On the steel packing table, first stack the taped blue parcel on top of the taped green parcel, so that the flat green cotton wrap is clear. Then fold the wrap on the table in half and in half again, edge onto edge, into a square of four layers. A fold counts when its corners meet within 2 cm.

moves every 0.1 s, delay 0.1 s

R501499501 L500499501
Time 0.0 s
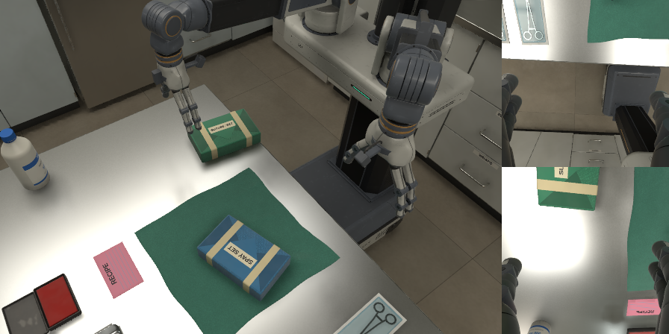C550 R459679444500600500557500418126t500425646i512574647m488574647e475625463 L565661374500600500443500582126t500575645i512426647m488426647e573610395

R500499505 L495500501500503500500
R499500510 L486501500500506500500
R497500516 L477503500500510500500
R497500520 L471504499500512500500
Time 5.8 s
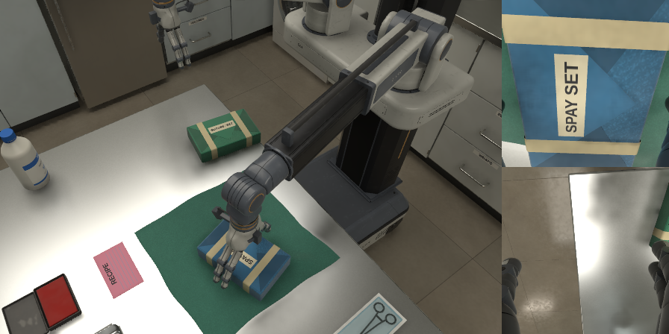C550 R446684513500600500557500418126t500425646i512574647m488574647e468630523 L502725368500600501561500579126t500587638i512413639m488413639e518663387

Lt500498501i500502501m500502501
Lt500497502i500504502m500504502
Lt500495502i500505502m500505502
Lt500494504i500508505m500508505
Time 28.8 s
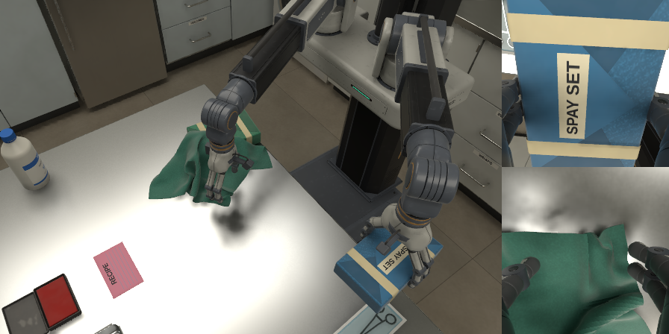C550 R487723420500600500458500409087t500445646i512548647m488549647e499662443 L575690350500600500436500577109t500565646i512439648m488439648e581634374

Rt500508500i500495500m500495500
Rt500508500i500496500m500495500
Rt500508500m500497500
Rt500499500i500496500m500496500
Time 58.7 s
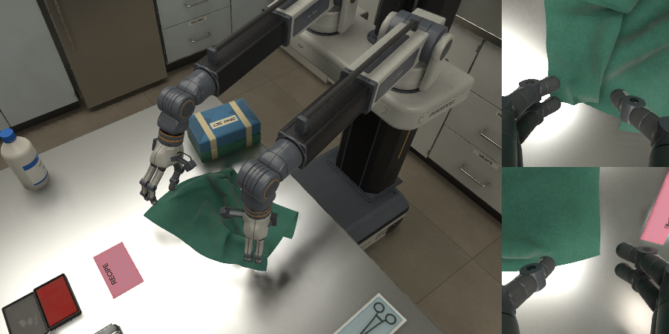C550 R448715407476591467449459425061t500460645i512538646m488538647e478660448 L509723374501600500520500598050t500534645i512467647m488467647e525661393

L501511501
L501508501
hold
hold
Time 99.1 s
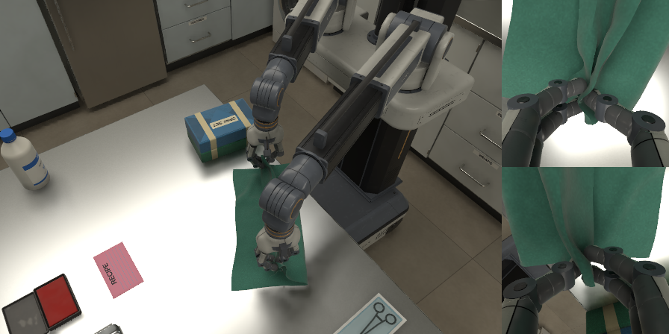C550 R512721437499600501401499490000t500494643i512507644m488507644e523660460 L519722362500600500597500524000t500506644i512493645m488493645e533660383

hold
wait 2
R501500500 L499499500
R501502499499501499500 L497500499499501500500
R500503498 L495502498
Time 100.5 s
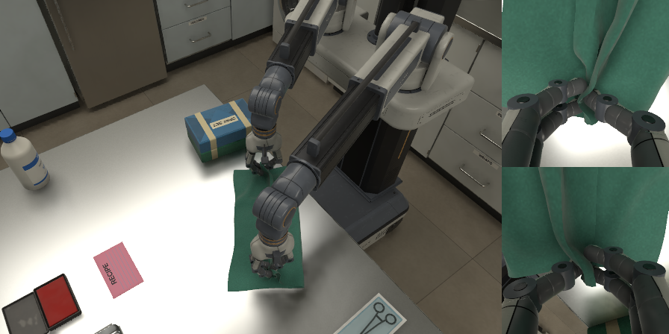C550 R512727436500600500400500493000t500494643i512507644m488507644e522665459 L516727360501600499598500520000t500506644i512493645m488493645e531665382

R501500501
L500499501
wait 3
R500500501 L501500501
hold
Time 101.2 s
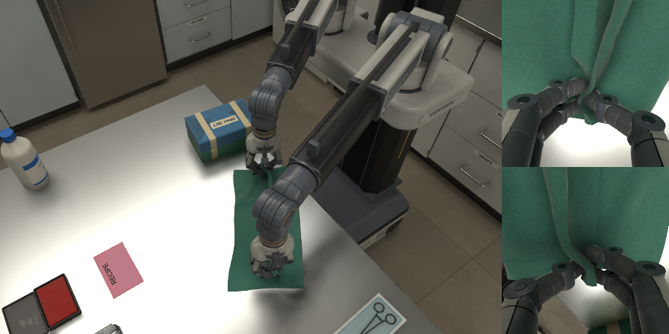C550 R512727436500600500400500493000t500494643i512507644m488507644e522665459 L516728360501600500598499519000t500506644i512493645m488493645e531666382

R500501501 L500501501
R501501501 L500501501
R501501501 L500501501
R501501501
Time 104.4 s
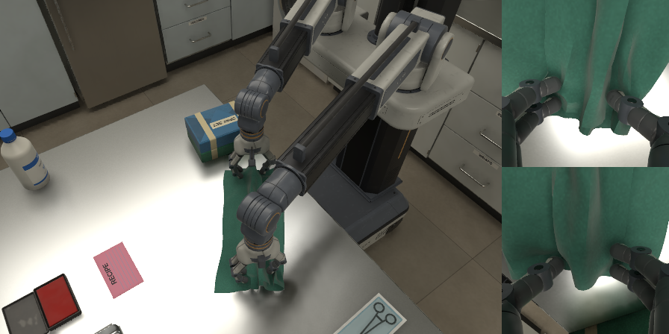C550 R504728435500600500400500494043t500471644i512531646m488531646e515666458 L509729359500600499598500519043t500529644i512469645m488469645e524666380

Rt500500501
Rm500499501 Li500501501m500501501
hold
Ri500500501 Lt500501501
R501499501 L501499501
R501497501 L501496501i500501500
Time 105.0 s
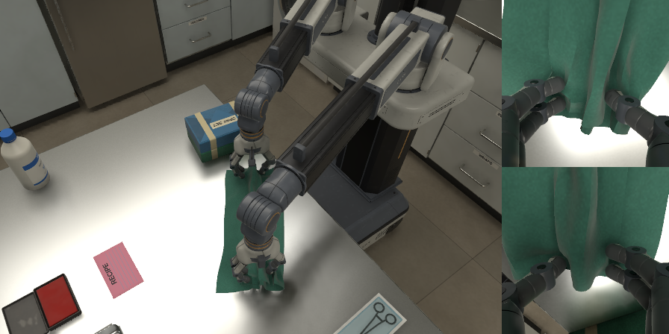C550 R504728435500600500400500494039t500472645i512528646m488528646e515666458 L509728359500600499598500519039t500528645i512472646m488473646e524666380

R501493501 L501492501
R500488501t500499500 L500488501
R500484501t500495501i500504501m500504501 L500484501t500505500i500496500m500495500
R500482500t500496500i500503500m500503500 L501483501t500503500i500497500m500497500
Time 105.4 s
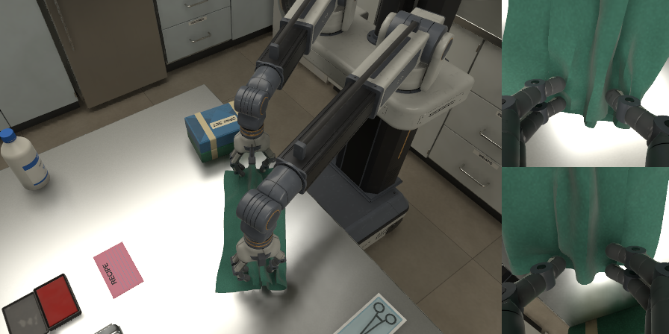C550 R504725435501600500400501494039t500471645i512528647m488528646e515664458 L509726359501600500598500519040t500529646i512473646m488473646e524664380

R501482500t500488500i500512500m500512500 L501483501t500511500i500488500m500488500
R501485500t500481500i500519500m500519500 L500485500t500518500i500481500m500481500
R501490500t500476500i500526500m500526500 L499490500t500525500i500474500m500474500
Rt500481500 L500495501t500520500
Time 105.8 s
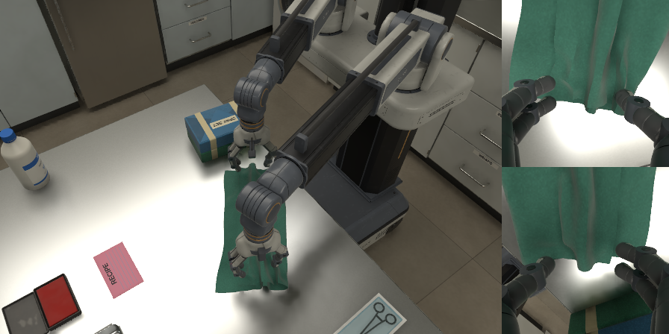C550 R504719435501600500400501494069t500456646i512542647m488542647e515659458 L509720358501600500598500519068t500543646i512458647m488458647e524659380

Ri500512499 Li500488500
Rt500495500 L501498501
Lm500498500
hold
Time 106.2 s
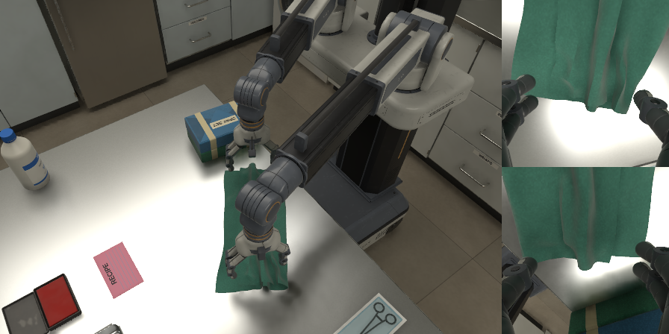C550 R504719435501600500400501494099t500442646i512558647m488557647e515658458 L509719358501600500598499519099t500559646i512443647m488443647e524658380

hold
R502499501t500504500i500499500m500499500 L502498504500501500500t500496500m500501500
R504500499500501501500t500508500i500496500m500496500 L504498506500502501500t500492500i500503500m500504500
R507501497t500505500i500495500 L505499509500504501500t500496500i500504500m500505500
R508501495500501501500i500495500m500495500 L506500509500504501500t500498500i500504500m500505500
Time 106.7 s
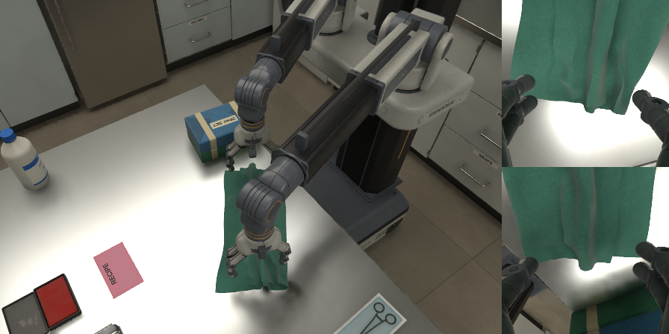C550 R505719434500600500400500494095t500444646i512557647m488557647e516658458 L509719359500600500598500518096t500556646i512443647m488443647e524658380

R507502495500502501500i500495500m500495500 L505501510500505501500i500504500m500504500
R506503495t500501500i500495500m500495500 L505501509500505501500t500499500i500504500m500504500
R506504496500502501500t500502500i500496500m500496500 L504502507500505501500t500498500i500504500
R504504497t500503500i500495500m500496500 L503503505500505500500t500497500i500504500m500503500
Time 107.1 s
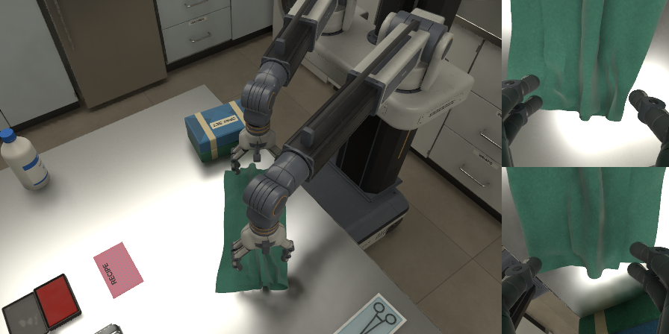C550 R508720432499600500400499497087t500447646i512551647m488551647e519660455 L511720363499600500599501512088t500553646i512448647m488448647e527659384

R503506499500502501500t500503500 L503505503500505500500t500497500
R502507500500502501500t500503500i500497500m500497500 L502506502500505501500t500500499i500501500
R502508501500502501500t500503500 L502508502500504501500t500495500i500504500m500505500
R501508501t500501500m500499500 L501508502500504501500t500501500i500501500m500501500
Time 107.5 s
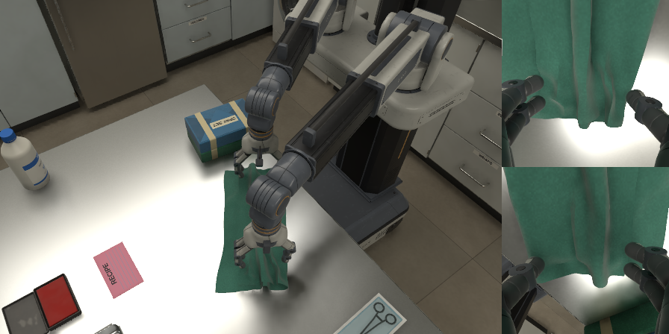C550 R509723431498600501400498499080t500450646i512547646m488547647e520662454 L512722364498600500600502505083t500551646i512451647m488451647e528661385

R501507501500501501500t500503500i500496500m500497500 L501508502500504501500t500495500i500505500m500505500
R501505500t500502500i500499500m500499500 L501505501500503501500t500499500i500499500m500499500
R501502500500501500500t500503500i500497500m500497500 L501502500500502500500t500499500i500499500
Rt500501500i500501500m500501500 Li500499500
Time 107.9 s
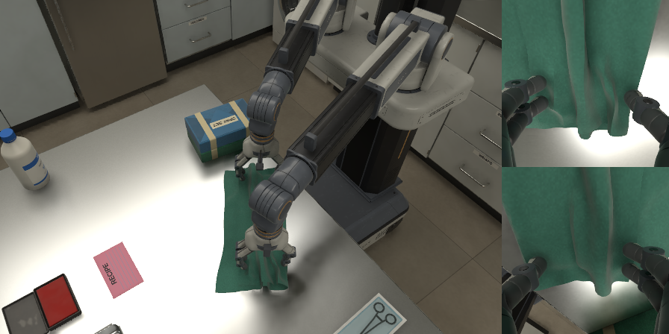C550 R509726431497600501400497501075t500453646i512544646m488545647e521665454 L512726364497600500600503499076t500548646i512454647m488454647e529664385

L500499501
Rm500501500
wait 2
R501500501 L500500501
R501502501 L500501501
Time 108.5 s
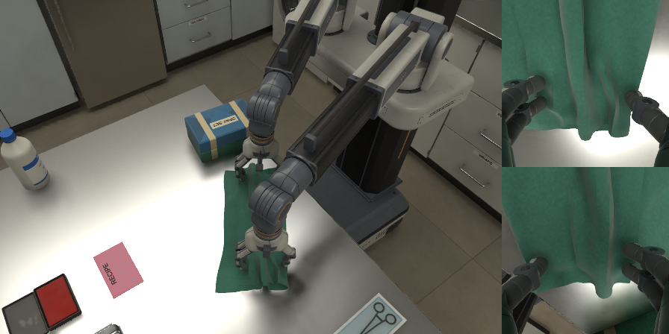C550 R509727431497600501400497501075t500453646i512545646m488545647e521665454 L512726364497600500600503499079t500548646i512453647m488453647e529664385

R500502501 L501502501
R500502501 L501502501
R500502501 L501502501
R501502501 L500502501
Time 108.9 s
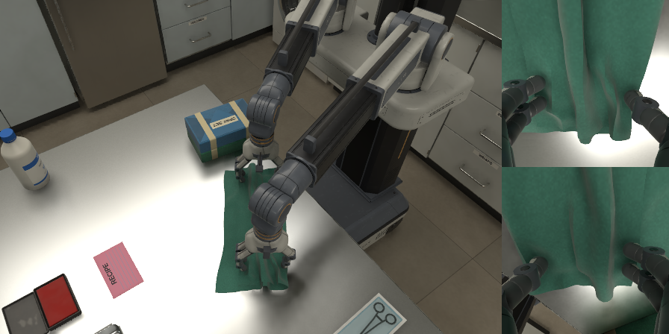C550 R509728431497600501400497501075t500453646i512545646m488545647e521666454 L512728364497600500600503499079t500548646i512453647m488453647e529666385

R500502501 L500502501
L500502501
L500502501
hold
hold
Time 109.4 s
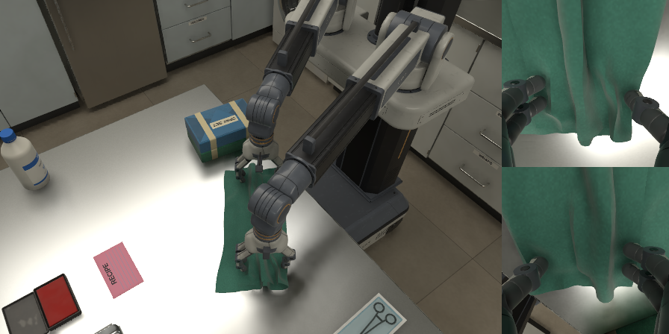C550 R509728431498600501400498501075t500454646i512545646m488545647e520666454 L512728364498600500600502499079t500549645i512453647m488453647e529666385

hold
hold
hold
Rt500499500
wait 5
R500502501500500500500 L500502501500500500500
hold
Rt500498500i500503500m500503500 Lt500502500i500498500m500498500
Rt500497500 L500502501t500503500i500497500m500497500
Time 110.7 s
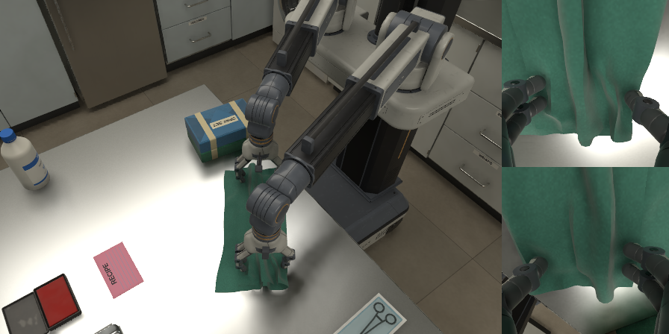C550 R509728431498600501400498501075t500453645i512545646m488546647e520666454 L512728364499600500600501498079t500549645i512453647m488453647e528666385

R498502501t500496500i500505500m500504500 L499502501t500504500i500496500m500496500
Rt500495500i500505500m500505500 L498502501t500505500i500495500m500495500
R497502501t500495500i500505500m500505500 L498502501t500505500i500495500m500495500
R497502501t500494500i500506500m500506500 L498502501t500506500i500494500m500494500
R497501501t500494500i500505500m500505500 L498502501t500505500i500495500
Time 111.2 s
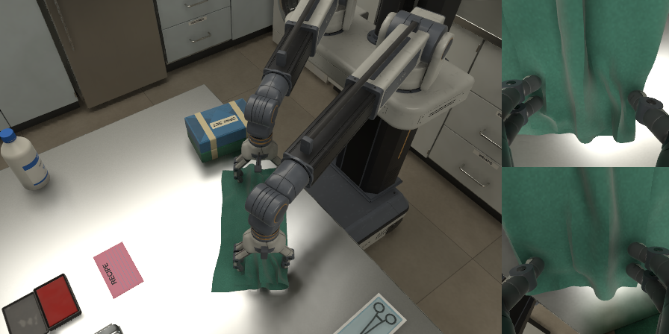C550 R509728431498600501400498501084t500449645i512550646m488550647e519666454 L511728364498600500600502498088t500553645i512448647m488448647e527666385

R497502501t500494500i500506500m500506500 L498502501t500506500i500494499m500495500
Rt500494500i500505500 L498502500t500506500i500495499m500495500
R497502501t500494501i500505500m500505500 L498502500t500506500i500495500m500495500
Rt500494500i500505499m500505499 Lt500506499i500498500m500495499
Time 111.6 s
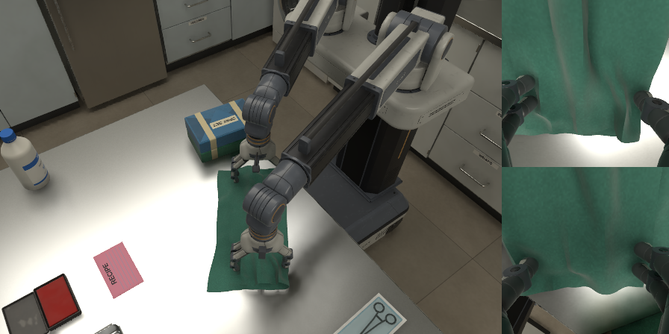C550 R507728431498600501400498501097t500443645i512556647m488557647e519666454 L510729364499600500600501498100t500559645i512442646m488442647e526666385

R497501501i500504500 L499502501t500505500
R498502501 L498502501i500501500
Rt500499500i500499500m500499500
Rt500502501i500499500m500498501 Lt500500501m500501501
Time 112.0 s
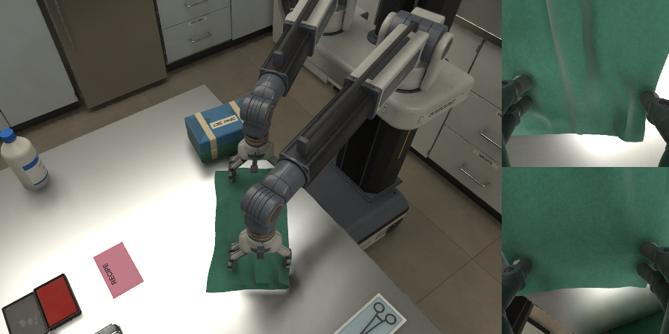C550 R506728431499600501400499501107t500437645i512561646m488561646e517666454 L509729364499600500600501498109t500565645i512440646m488438646e525667385

Rt500508501i500496500m500495501 Lt500499501m500503501
Rt500512501i500494501m500492501 Lt500498501i500501501
R499502501t500515501i500492501m500490501 Lt500496501i500503501m500503501
Rm500493501 Lt500491501i500506501m500505501
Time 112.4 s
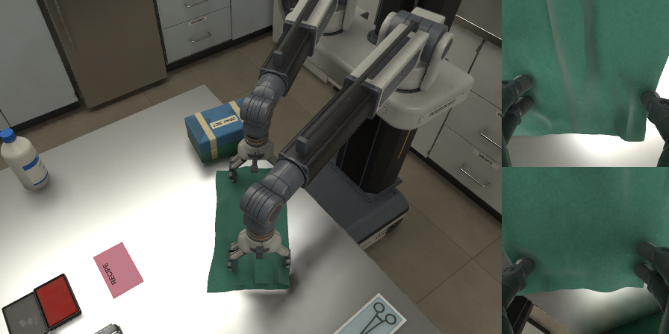C550 R507728431499600501400499501098t500442645i512557647m488556646e517666454 L509729364499600500600501498108t500565645i512440647m488439647e525666385

Rt500507501i500496501 Lt500488502i500508501m500508501
Ri500499500m500498500
Rt500501500m500499500 Lt500492501
Lt500495500i500502500m500501500
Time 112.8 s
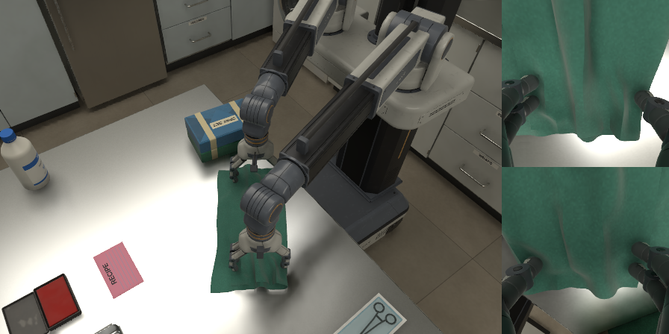C550 R506728431499600501400499501088t500448646i512553647m488552647e517666454 L509728364499600500600501498096t500559646i512447647m488445647e525666385

Ri500499500 Lm500501500
Lt500498500
R500503501500500500500 Lt500498500
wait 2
Ri500500499
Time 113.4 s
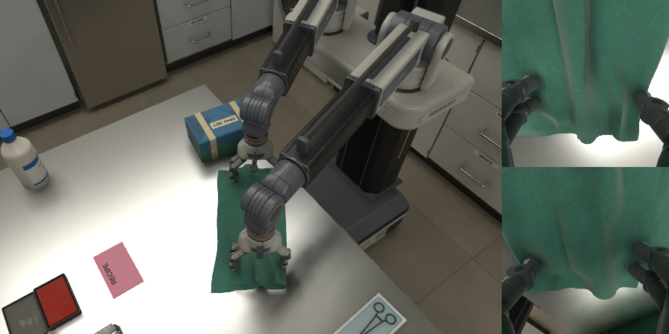C550 R506728431498600501400498501088t500448645i512553647m488552647e517666454 L509728364498600500600502498093t500557645i512447647m488446647e526666385

R499502501t500499501i500501500m500501500 Lt500499501i500499500m500499500
R498502501t500498500 L498503501t500500501i500498499m500498499
R497502501t500491500i500508500m500509500 Lt500507500i500490499m500491499
R497503501t500496500i500501500m500503500 L497503501t500502500i500495500m500497500
Rt500489500i500509500m500511500 L498503501t500508500i500488500m500490500
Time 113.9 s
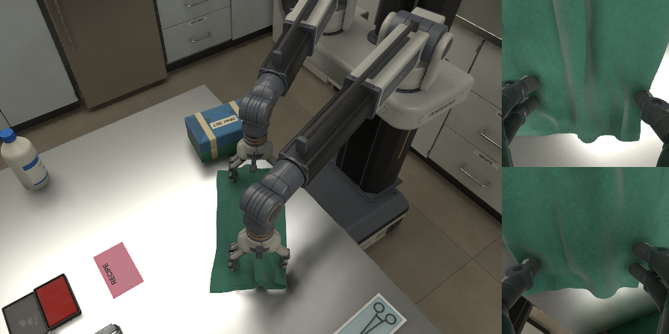C550 R506728431499600501400499501093t500445645i512555647m488554647e517666454 L509728364499600500600501498098t500559646i512445647m488443647e525666385

R498502501t500495500i500503500m500503500 L498503500t500503500i500497500m500499500
R497502501t500488499i500511499m500511499 L498502500t500509499i500490499m500492499
R497502501t500495499i500504499m500505499 L498502501t500504499i500496499m500497499
R497502501500500501500t500490499i500511499m500511499 L498502501t500509499i500490499m500490499
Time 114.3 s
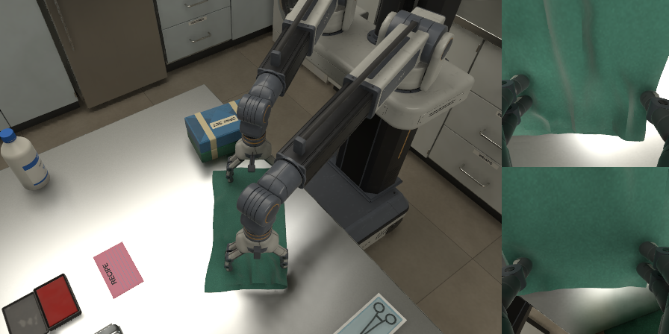C550 R505728431499600501400499501108t500436645i512561647m488561647e516666454 L508729364499600500600501499112t500566645i512436647m488437647e524666384

R498502501t500492499i500509499m500509499 L498502501t500507499i500495500m500495500
Rt500494499 Lt500505500i500497500
Rt500499500i500499500m500499500 Lt500500501i500501501m500501501
Rt500502501i500495501m500495501 Lt500498501i500502500
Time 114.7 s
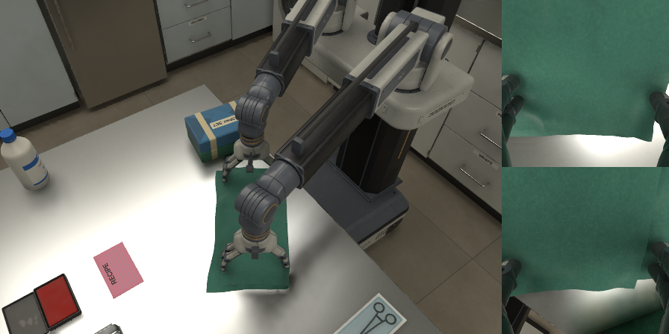C550 R504729431499600501400499501126t500426644i512573646m488573646e515667454 L507729364499600500600501498126t500574644i512428646m488429646e523667384

R500501501t500507502i500496501m500496501
Rt500512503i500496502m500496502 Lt500497501m500501500
Rt500515504i500494503m500494503 Lt500496501i500501500
Lt500496502
Rt500511503 Lt500495502m500501500
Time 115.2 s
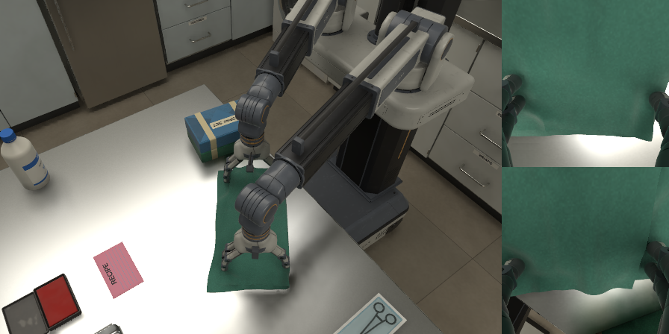C550 R504728431499600500400499501120t500431645i512568647m488569647e515666454 L507729364499600500600501498126t500574644i512430646m488430647e523667384

Ri500497501m500496501
Lt500495502
R499504501 Lt500495502
Rt500506501i500498500 Lt500494502
Rt500504500i500500499m500500499
R500503502t500502500i500501499m500501499 L501502502t500494502
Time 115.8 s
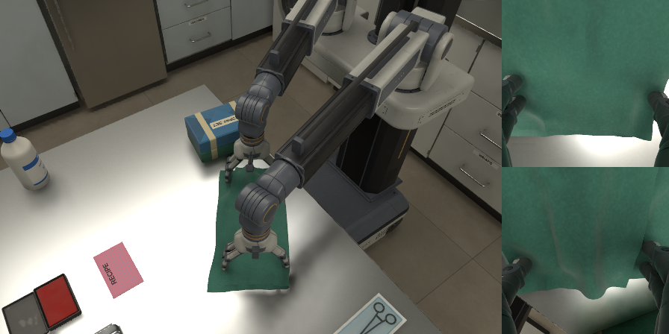C550 R504728431499600500400499501111t500437647i512564649m488565648e515666454 L507729364499600500600501498125t500572645i512430646m488431646e523667384

R501502503t500501500 L502501503t500494502
R503501504i500501499 L505501505t500494502
R505501506i500501499 L507501507
R506501507t500499500i500501499m500501499 L509501509
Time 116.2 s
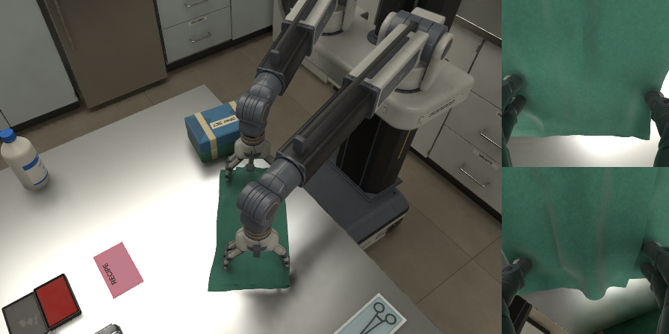C550 R505728432499600500400499502112t500437646i512565648m488566648e516666455 L508728365499600500600501498122t500569646i512430646m488431646e524666385

R507501507 L510502510
R507501507 L510502510
R508501507 L510501509t500499500
R507501507 L509501508
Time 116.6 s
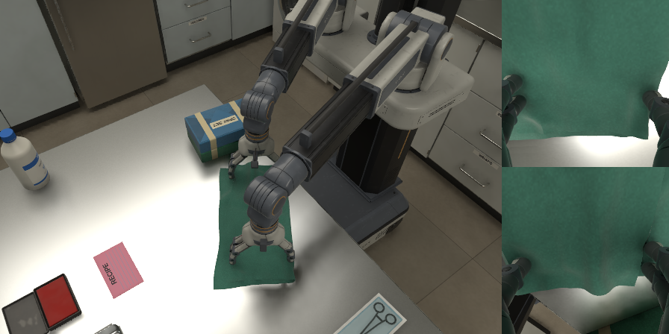C550 R507728434499600500400499502114t500436646i512566647m488566647e518666457 L512728369499600500600501498120t500568646i512430646m488431646e527666389

R506501506 L508501507t500501500
L506501506
R502501503 L504501504t500501500
Lt500501500
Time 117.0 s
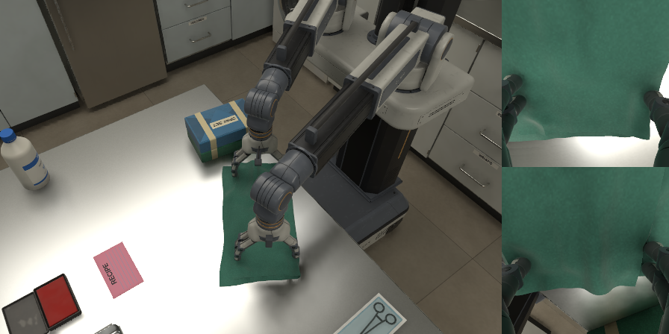C550 R509728436499600500400499502114t500435646i512566647m488566647e520666459 L514728371499600500600501498122t500569646i512430646m488431646e530666391

Ri500501500
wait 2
R500496501 L500496500
R500492501t500499500i500499500 L499491499500499500500
R498490500500499501500t500498500 L497489498
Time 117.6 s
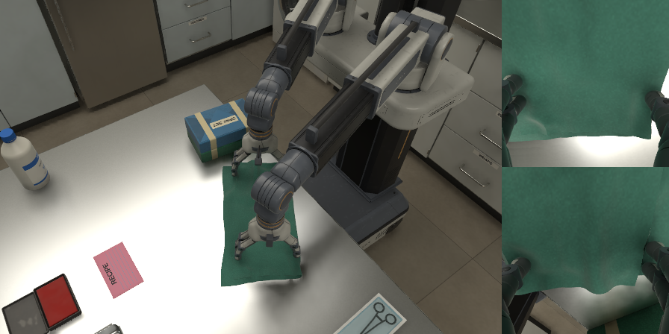C550 R509728436499600501400499501114t500435646i512567647m488566647e520666459 L514728371499600500600501498122t500570646i512430646m488431646e531666392

R496491500500499500500t500503500i500496500m500496500 L495490499500499500500t500496499i500505500m500505500
R493492500i500495500m500495500 L492493500500499500500i500506500
R492494499t500508500i500492500m500492500 L488495499t500492499i500509500m500509500
R489495499500499499500t500509500i500489500m500489500 L485496499500499499500t500490500i500512500m500512500
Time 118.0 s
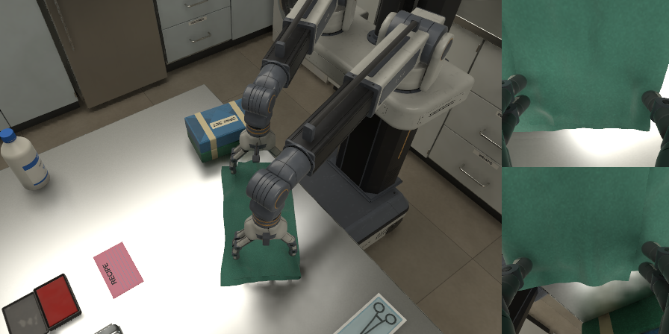C550 R507724436499600501400499501108t500438646i512562647m488562647e519663459 L512725370499600500600501500114t500566645i512436646m488436647e529663391

R486495499t500508500i500489500m500488500 L484496499t500491500i500512500m500512500
R484496499500499499500t500506500i500489500m500488500 L483497498t500493500i500512500m500512500
R485497499t500505500i500489500m500488500 L482497497499499500500t500494500i500512500m500512500
R485499499499499500500t500505500i500488500m500488500 L483499498t500494500i500512500m500512500
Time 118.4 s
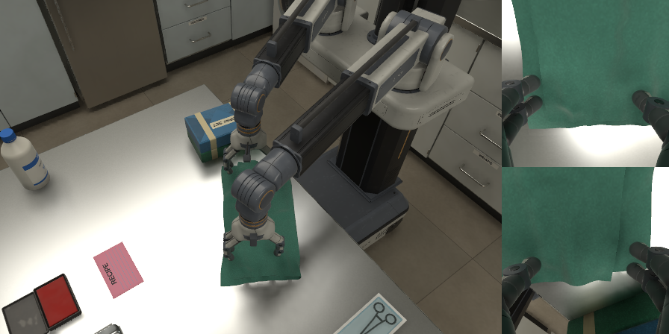C550 R501723435500600501400500499086t500446646i512550647m488549647e513662458 L505724369500600500600500501089t500556645i512449646m488449647e522662389

R486500500499499500500t500507500i500488500m500488500 L485500499500499499500t500493500i500512500m500512500
R488501500t500508500i500488500m500488500 L487501500500499499500t500492500i500512500m500512500
R490501500500499499500t500509500i500488500m500488500 L487501500t500491500i500512500m500512500
R491502500t500509500i500488500m500488500 L488501501500499500500t500491500i500512500m500512500
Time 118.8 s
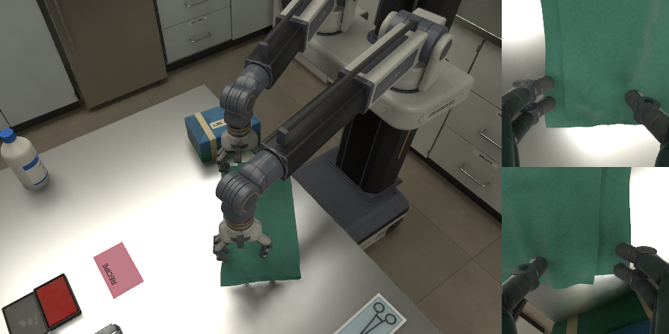C550 R496724434501600500400501498064t500454646i512536647m488535647e508662457 L499725368502600500600498503067t500548645i512463646m488463647e515663388

R491502501t500509500i500489500m500490500 L490501500t500491500i500512500m500512500
Rt500512500i500494500m500495500 L494500501t500488500i500505500m500505500
R498499501t500512500i500495500m500496500 Lt500488500i500505500m500505500
Rt500512500i500498500m500498500 Lt500488500
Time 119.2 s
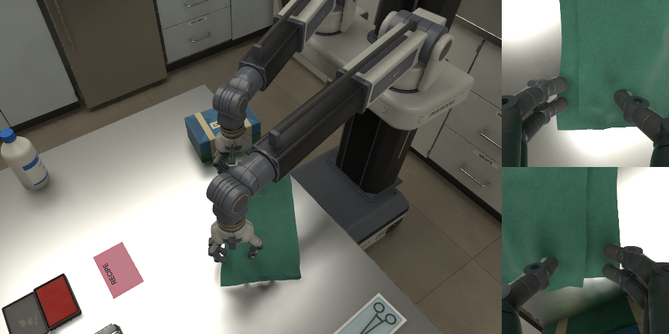C550 R493725434501600500400501498042t500466646i512525647m488525647e505663456 L495725368502600500600498503044t500536646i512475647m488475647e511664387

Rt500503499i500496499m500496499 Lt500499500
Rt500504500i500499500m500499500 Lt500496499i500506499m500506499
Lt500498500i500501500m500501500
Rt500503500i500501500 Lt500493499i500503499m500503499
